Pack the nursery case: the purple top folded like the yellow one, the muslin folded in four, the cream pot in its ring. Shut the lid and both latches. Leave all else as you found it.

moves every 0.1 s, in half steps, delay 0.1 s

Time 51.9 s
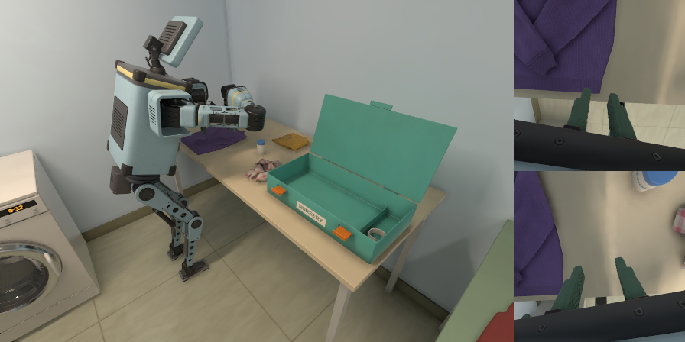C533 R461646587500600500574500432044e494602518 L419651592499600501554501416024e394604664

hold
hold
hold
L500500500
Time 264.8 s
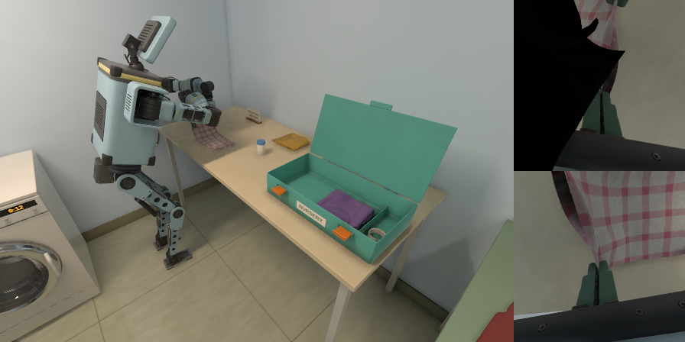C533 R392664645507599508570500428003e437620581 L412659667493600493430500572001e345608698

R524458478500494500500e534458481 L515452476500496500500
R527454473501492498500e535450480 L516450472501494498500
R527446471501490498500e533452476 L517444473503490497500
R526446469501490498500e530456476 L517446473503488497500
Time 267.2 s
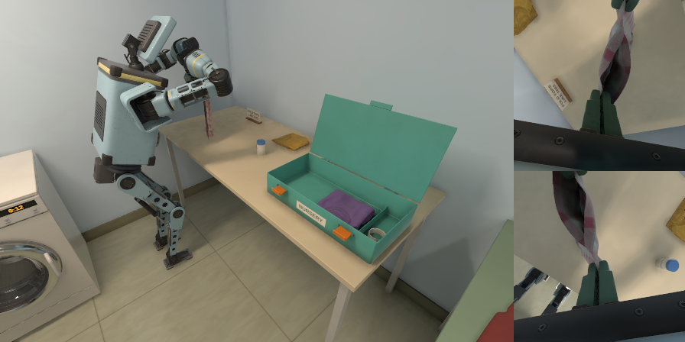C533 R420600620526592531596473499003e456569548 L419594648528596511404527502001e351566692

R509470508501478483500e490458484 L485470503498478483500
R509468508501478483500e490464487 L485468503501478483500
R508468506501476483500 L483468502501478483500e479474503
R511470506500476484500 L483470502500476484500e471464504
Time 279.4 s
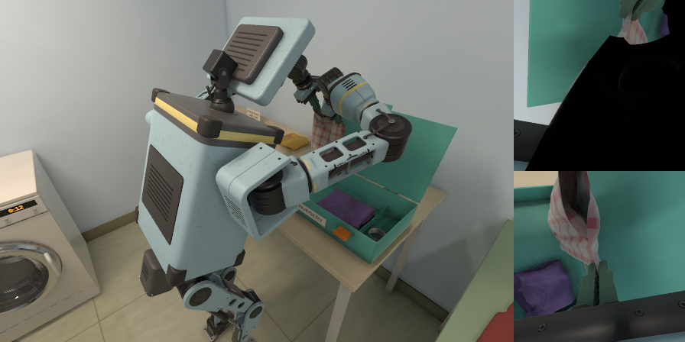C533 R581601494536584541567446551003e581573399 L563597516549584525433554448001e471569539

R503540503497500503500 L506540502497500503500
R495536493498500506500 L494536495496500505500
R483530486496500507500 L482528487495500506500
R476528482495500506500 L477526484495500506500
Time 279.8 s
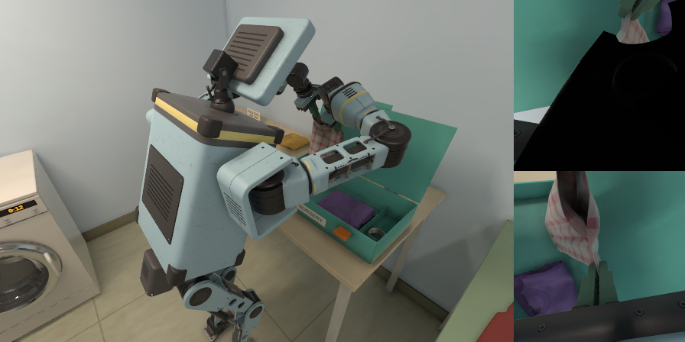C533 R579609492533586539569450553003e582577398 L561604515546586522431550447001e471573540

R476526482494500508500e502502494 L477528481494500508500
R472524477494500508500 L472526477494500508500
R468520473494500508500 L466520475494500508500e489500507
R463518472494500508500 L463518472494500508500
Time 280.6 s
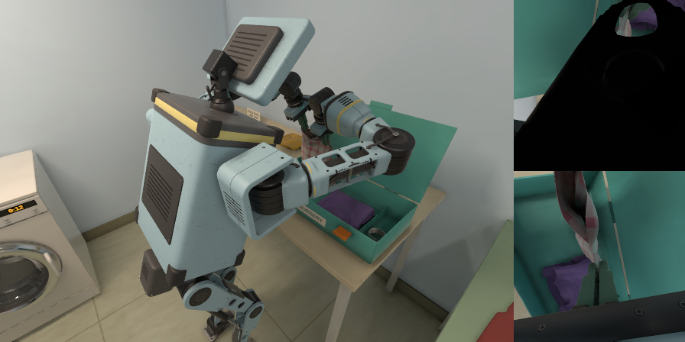C533 R566618482524592532573461556003e584580395 L548613505537592515427539444001e468576543

R471516479495498506500 L471518479495500506500
R471518479495500506500 L471518479496500505500
R471520479495500506500 L471518479496500505500
R474518478495500506500 L474518478495500506500
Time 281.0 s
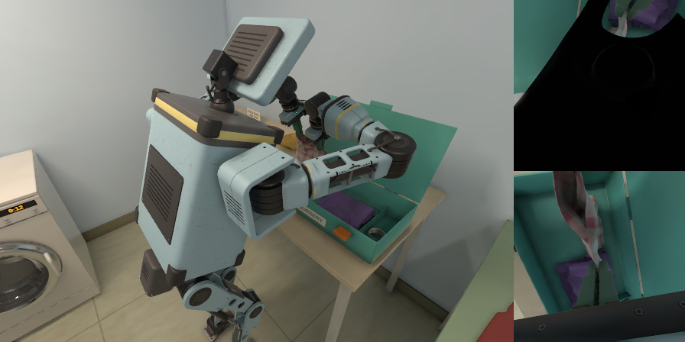C533 R559623477520594528575467558003e584582394 L541617499533594512426533442001e467578544

R475516480496500505500 L475516480495500506500
R485510487 L485510487
R494504495499500502500
hold
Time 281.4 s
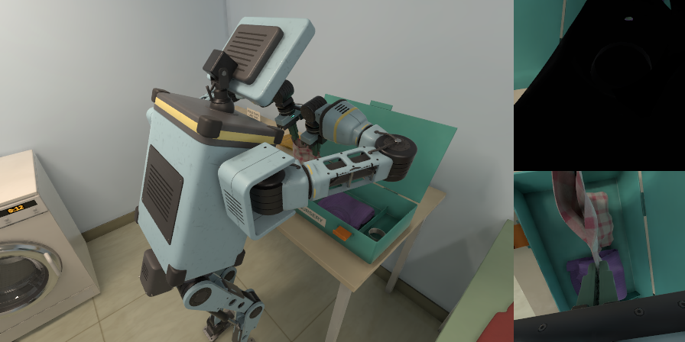C533 R557624475518594527575469558003e584583393 L538619497531595510425531442001e466579544

hold
L500500500
hold
hold
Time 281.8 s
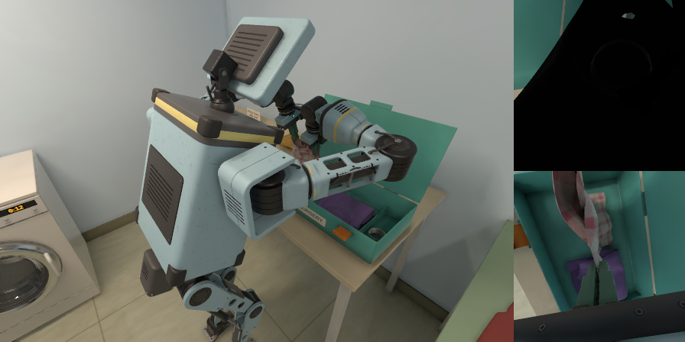C533 R557624475518595527575469558003e584583393 L538619497531595510425531442001e466579544

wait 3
R486504491499500502500e499494502 L486504491497500503500
R474508481496500505500 L474508481496500505500e496496502
R470508477495500506500 L470510477498500506500
R471508479495500506500 L470510477496500507500
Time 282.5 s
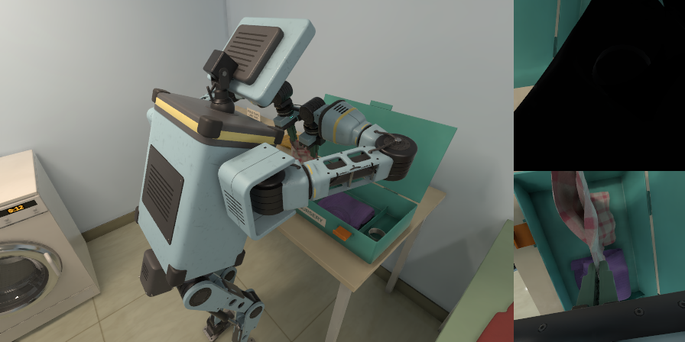C533 R552626471515596525576472559003e585583393 L534620494528595509424528441001e466578544

R474520481496500505500 L475522480495500506500
R479532485496500505500 L479532485496500505500
R482536485 L480536486496500505500
R482536485497500503500 L482536485
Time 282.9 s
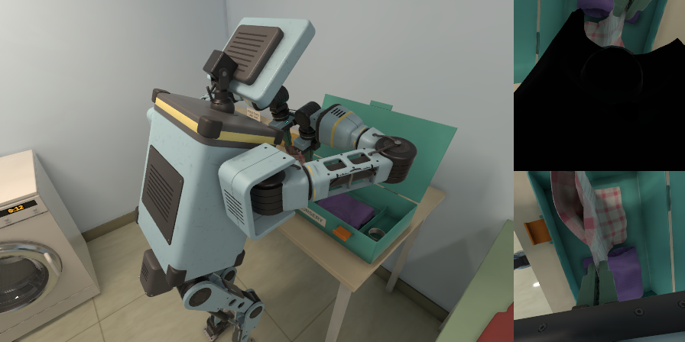C533 R548631468513597523577476559003e585586393 L529625490525597506423524441001e466582545

R482536485496500505500 L482538485497500503500
R483536486496500505500 L483536486496502505500
R488536490496500505500 L488536490496500505500
R494536495496500505500 L493536496496500505500
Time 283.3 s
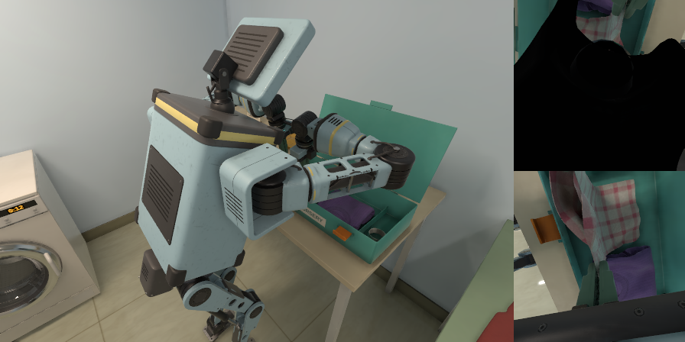C533 R544639465510597520578480560003e585591393 L525634487522597504422520441001e466587546

R497536497496500505500e501514496 L497536497496500505500
R497536497496500505500 L498536499496500505500
R497534497496500505500 L497536497496500505500
R495534496496500505500 L497534497496500505500
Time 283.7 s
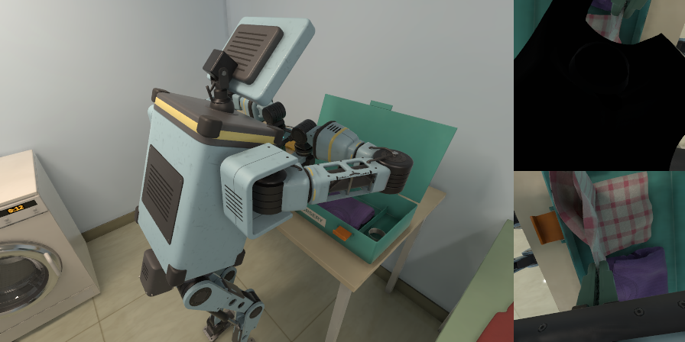C533 R543648464506598517578485560003e585595392 L524643487518598501421515440001e465591546

R496520499 L498520499
hold
R500500500
hold
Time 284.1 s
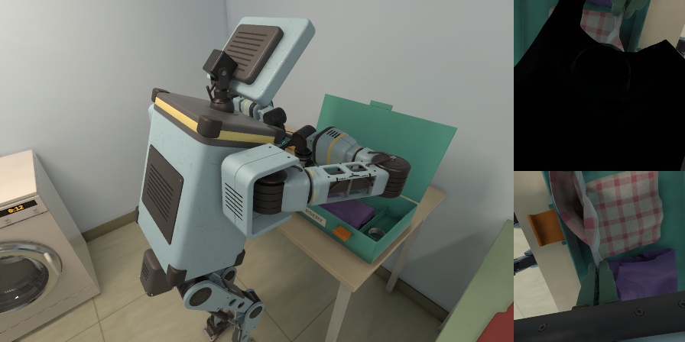C533 R542650464505598516579486560003e585596393 L524645486518598500421514440001e465593546

hold
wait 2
R501500498
hold
hold
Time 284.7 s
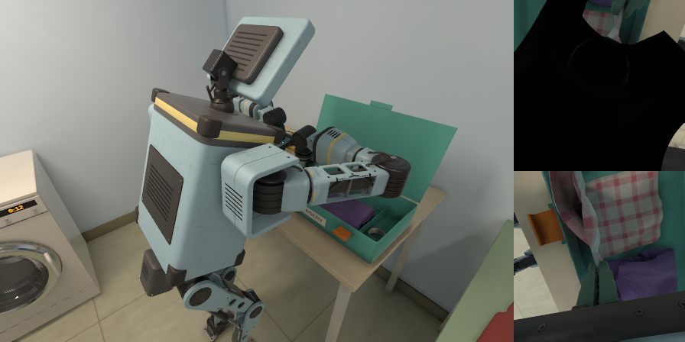C533 R543650464505598516579486560003e585596392 L524645486518598500421514440001e465593546

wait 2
R509504508499500504500 L509504508499500504500
R518508515496500507500 L518510515496500507500
R522508518496500507500 L523512519496500507500
R522508518499500507500 L523510519498500506500
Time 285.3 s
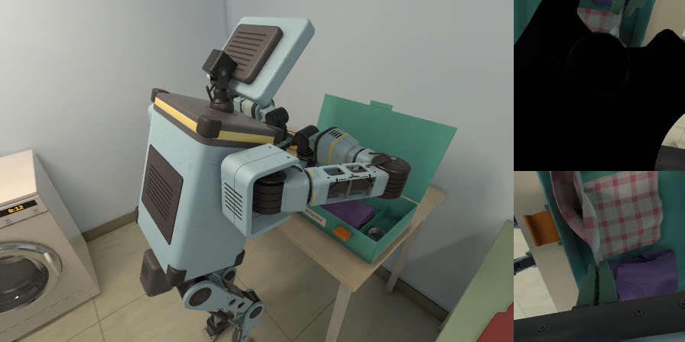C533 R545651466502599515579490560003e585598392 L527647489514599499421510440001e466594545

R522508518499500507500 L522510518496500507500e508498496
R522510518496500507500 L522512518496500507500
R520512519496500507500 L525514523498498506500
R525516520498500509500 L526518525498498506500
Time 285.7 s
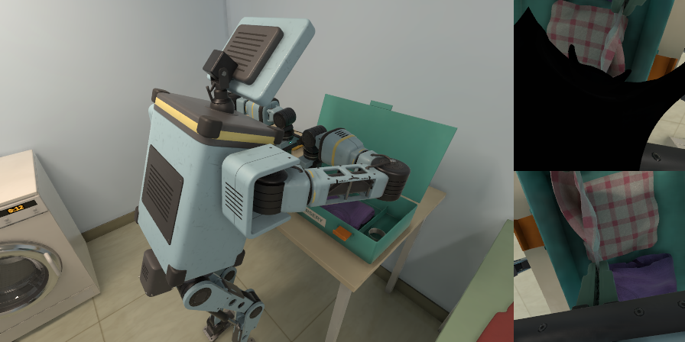C533 R550653470496599513579495561003e584600393 L532649493509600496421505439001e468595544

R526518522498500509500 L529518524498500509500
R527516520499500507500 L530518523498500509500
R526516519498500506500 L529520521498500506500
R525518520498500506500 L528520523498500506500
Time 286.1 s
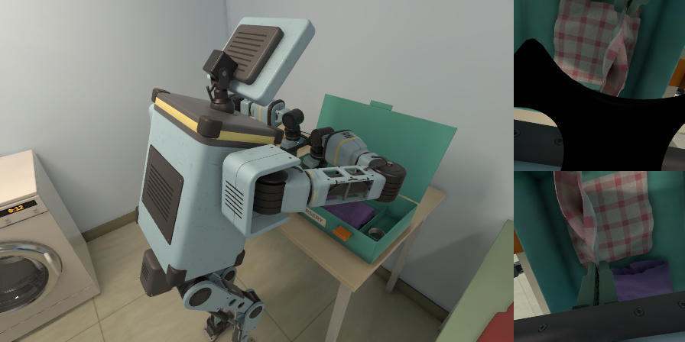C533 R556657474490599511579501561003e584602395 L538653498503600494421499439001e472597542

R525520520499500507500 L528522523499500507500
R523522519499500507500e495506512 L529526521499500507500
R523524516499500507500 L526528522499500507500
R524524518499500507500 L525528520498500506500
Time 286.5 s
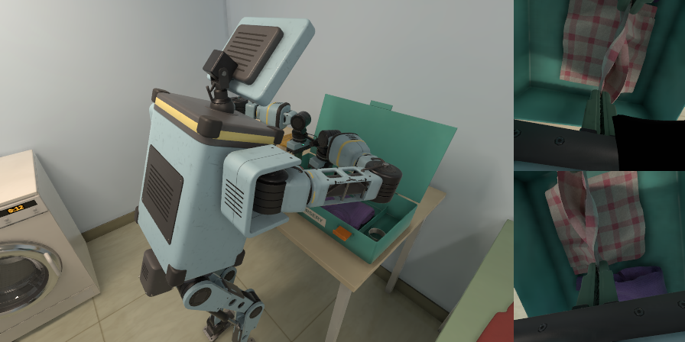C533 R562662479484598510579507561003e582604398 L545659504496600493421493439001e477600538

R522524518499500507500 L526528522498500506500
R522524518499500504500 L526528522501500506500
R521526515499502504500 L522530518502500504500
R515526513 L518532515500500503500
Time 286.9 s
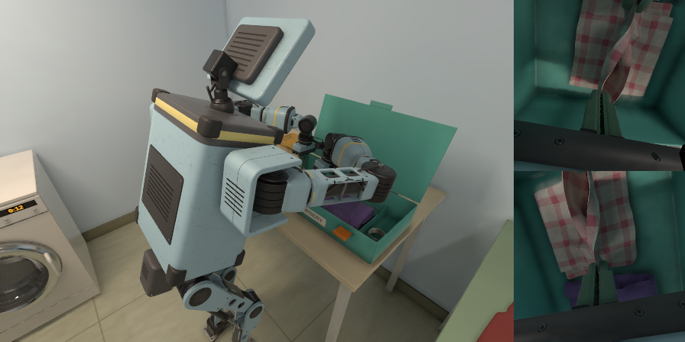C533 R567668483479597509579511561003e581608401 L550666508492599493421489439001e481603534

R515526513500500503500 L517532514500500503500
R514526512 L515532510500500503500
R508516506502500501500 L511520506
hold
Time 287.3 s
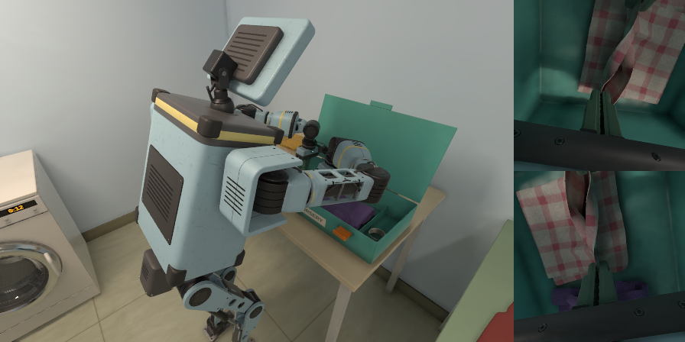C533 R569673485478597509579512561003e579611403 L554672510490599492422487439001e484606530

R501500498
hold
hold
hold
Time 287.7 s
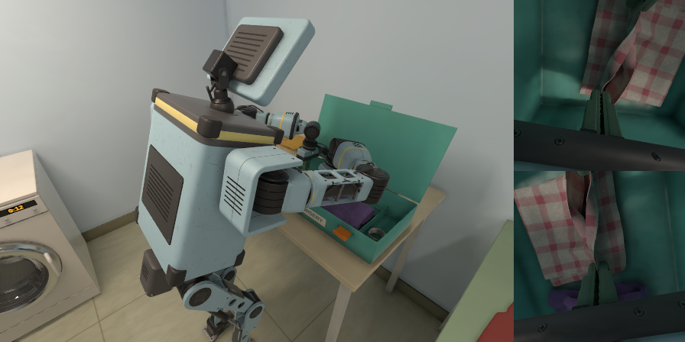C533 R569673485478597510579512561003e579611403 L554672510490599493422488439001e484606530

R500502500 L500502500e503494500
R499506502 L500508503
R500508503 L502510504
R500508503 L503512503
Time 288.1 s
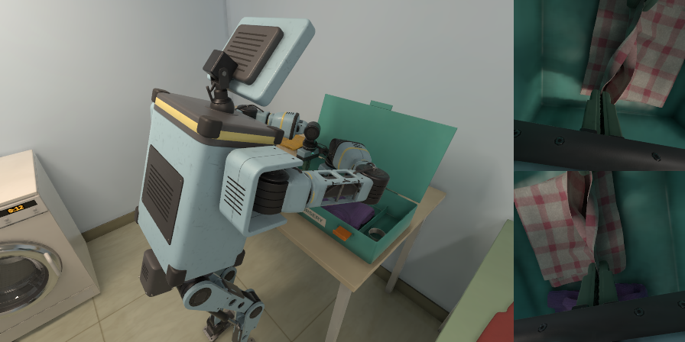C533 R569674485478597510579512561003e579611403 L554673511490599493421488439001e485606530

R502508501 L503510503
R502510501 L503510503
R500510503 L503510503500502500500
R502508504497500500500 L503512503
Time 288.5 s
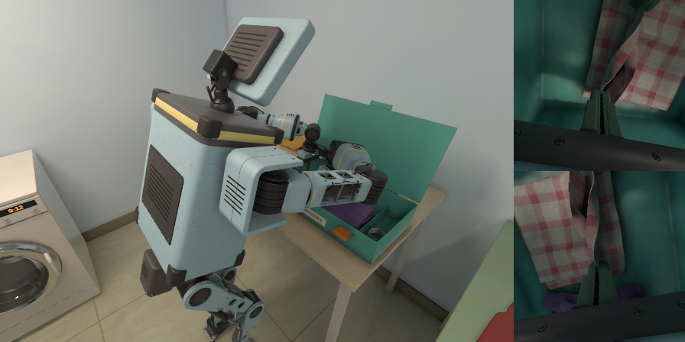C533 R570676486478597510579512561003e578612404 L555676512490599493421488440001e485607529

R502508504 L502512504
R502508501 L502510504
R502508501 L503510503
R502508501 L503510503
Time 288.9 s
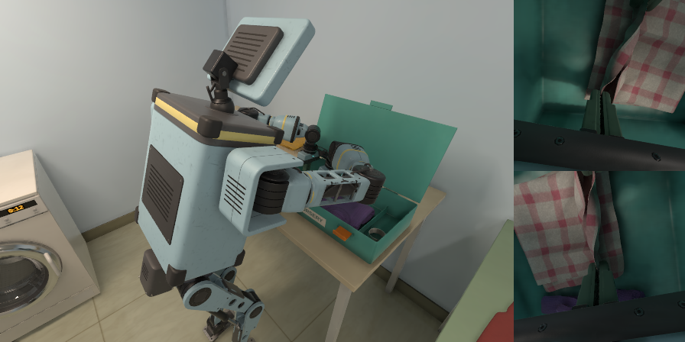C533 R570678486478597509579513560003e577613405 L555678512490599493421488440001e486608528

R502510501 L502510504
R502508501 L500508503
L502506501
hold
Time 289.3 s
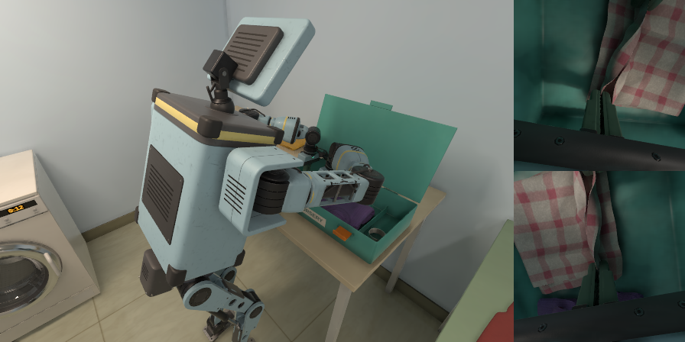C533 R570679487478597509579513561003e577614406 L555680513490599493421488440001e486609527

L500500500
hold
hold
R500500500500500500517 L500500500500500500512
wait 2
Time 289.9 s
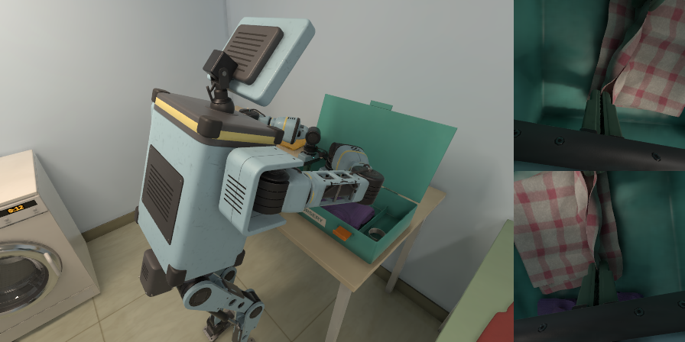C533 R570679487478597509579513561010e577614406 L556680513490599493421488440012e486609527

hold
hold
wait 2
R514500509501500498500 L502494501501500498500
R527498517504500495500 L503488503503498497500
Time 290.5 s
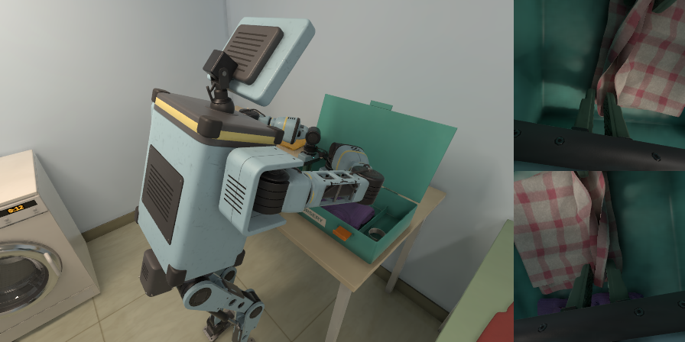C533 R572679487478597509579512560020e577614406 L556679513491599493421488440013e486609527

R535492521505500494500 L507474504502498494500
R536486519505500494500 L507462504504500493500
R522474508504500493500e507478501 L502458501505500494500
R505466497504500493500e515472489 L493462496504500495500
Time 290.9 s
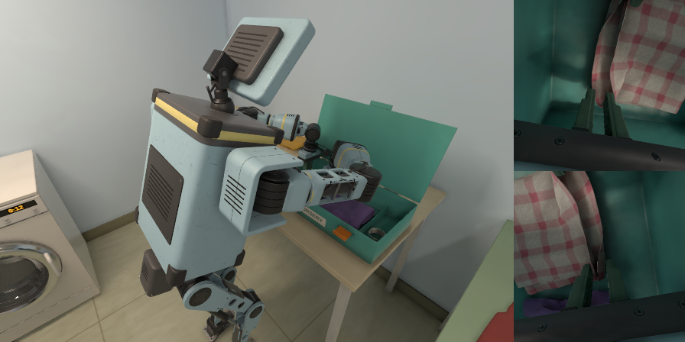C533 R578677491482598512579507561020e577611408 L557673514495600495421493439013e485605530

R499462492502500494500 L491460495504500495500
R499460492501500493500 L493460496504500495500e490472515
R498462490501500493500 L491462498503500497500
R498460490501500493500 L490462497503500497500
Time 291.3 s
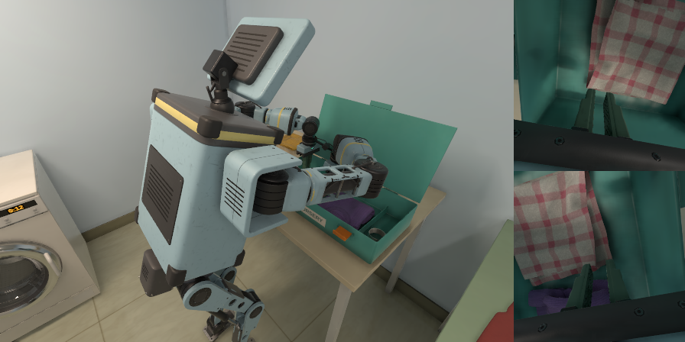C533 R578668489487598513579502561020e580606405 L555665513499600499421498439013e482600534

R493462486499500494500 L488464495504500495500
R490464481499500494500 L484466494
R488464477499500494500 L484466494503500497500
R489462478499500494500 L484466494503500497500
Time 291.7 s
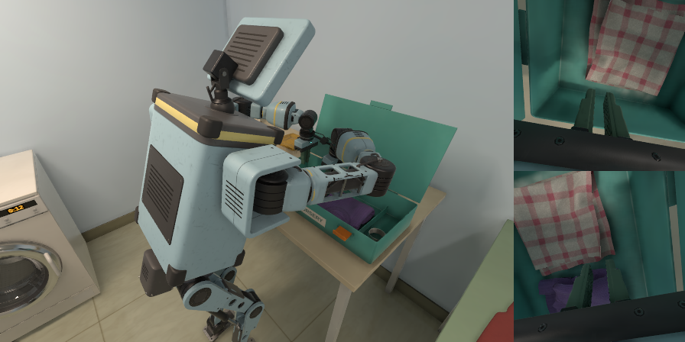C533 R576660486492599514579498561020e582602400 L552657512501600501421501439013e478596537

R489464478499500494500 L482466493503500497500
R489464478498500493500 L483466496503500497500
R488464480498500493500 L483466496503500497500
R488466480498500496500 L483470496503500497500e487478510
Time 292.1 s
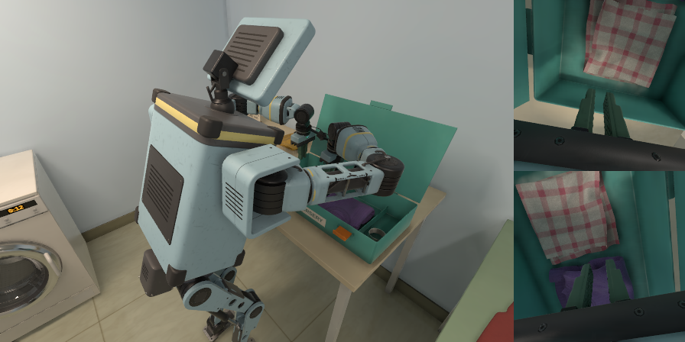C533 R574652481498599513579494561020e584597396 L548649511504600503421505439013e475592540

R493478486500500497500 L490482497
L497494497
hold
hold
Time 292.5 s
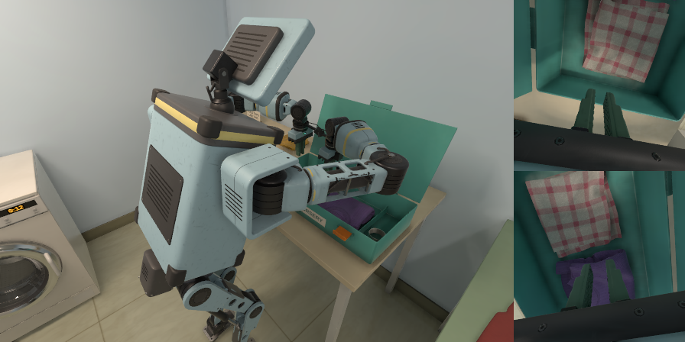C533 R572648478500599513579492561020e584596395 L546646510505600504421507439013e474590541

R506490461497510500500e510488466 L483496530499498502540
R512480419494520501500e516480430 L465494557499494502540
R515476403496524499500 L458492569499492502540
R512476404496522499500 L458492566499494502540
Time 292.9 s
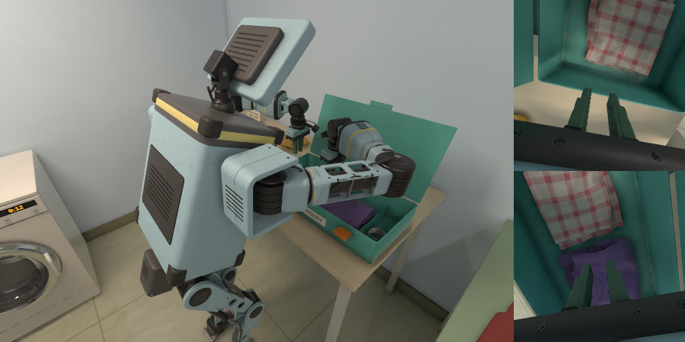C533 R574645465501599511586493551020e587593383 L541644520504600503423506436045e466590545

R515478403494522501500 L458494569497492503531
R516478406494524501500 L461494569497492503500
R510484410496524502500 L458500572499492502500
R506492414497522503500 L454506577499490502500e448498519
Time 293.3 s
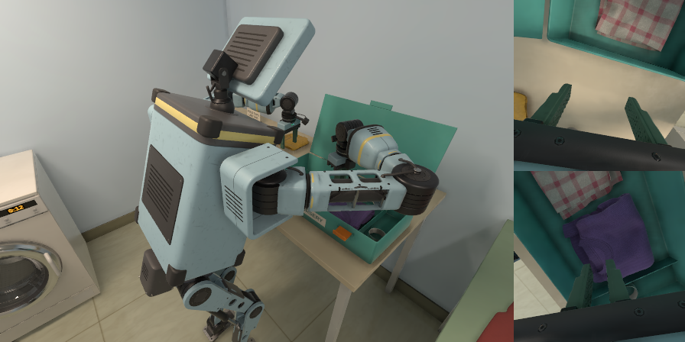C533 R577641447503600507593495537020e587591364 L533644533503600502426503432076e455591551

R505496419497522503500e488492420 L455510579499488502500e448496516
R505496419497524503500 L456510581499488502500
R505496419499524502500 L456508581502488501500
R505496419499522502500 L456510581502488501500
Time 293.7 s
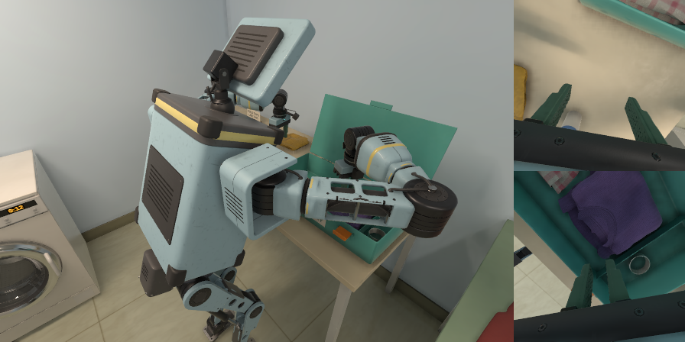C533 R578640428502600506598497521020e583590346 L523646551502600501433502426076e444591554

R505496419497522503500 L456508581499490502500
R507496420499522504500 L456510581499490502500
R507496420500522503500 L456510581499488502500e469498503
R505496419499522502500 L456508578500488500500
